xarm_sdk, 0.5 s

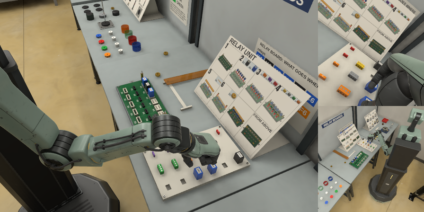R 440 466 87, 0 0 -100, 27 96 0, 17, tips 19 31 148, 20 82 150, 8 52 89, -13 49 80. Base. Camera 718 96 784, -56 43 -71, 61 79 -1
arm.set_servo_cartesian([439.7, 465.8, 87.0, 180.0, -0.3, 164.4])
arm.set_gripper_position(122)
arm.move_thumb(19.1, 31.3, 148.4)
arm.move_index(20.2, 81.7, 149.9)
arm.move_middle(7.8, 52.1, 89.2)
arm.move_ring(-13.4, 48.8, 79.7)
base.move(0.0, 0.0, 0.0)

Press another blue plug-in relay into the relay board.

arm.set_servo_cartesian([458.3, 460.9, 48.5, 179.9, 0.2, 164.3])
arm.move_thumb(19.0, 31.3, 148.4)
arm.move_index(19.4, 81.3, 149.9)
arm.move_middle(7.8, 52.0, 89.5)
arm.move_ring(-13.4, 48.7, 79.1)
